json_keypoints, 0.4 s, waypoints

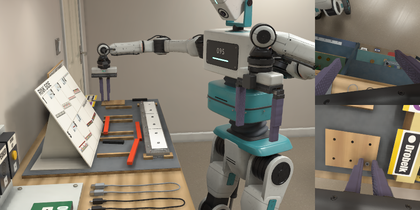R 416 -631 34, 1 0 -100, 93 -36 0, 19. L 309 400 180, 0 0 -100, 0 100 0, 128. Base. Camera 972 1128 531, -42 -86 -28, -90 44 -1
{"right": {"points": [415.6, -631.6, 154.1, 398.0, -624.1, 34.0, 434.5, -638.4, 34.2]}, "left": {"points": [309.4, 399.6, 300.4, 309.4, 473.5, 180.4, 309.5, 325.5, 180.5]}, "base": [0.0, 0.0, 0.000]}

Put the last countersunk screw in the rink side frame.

{"right": {"points": [415.6, -631.5, 154.2, 400.4, -624.9, 34.1, 432.3, -637.3, 34.3]}, "left": {"points": [309.6, 399.6, 300.4, 309.6, 473.6, 180.3, 309.7, 325.6, 180.4]}, "base": [0.0, 0.1, 0.000]}
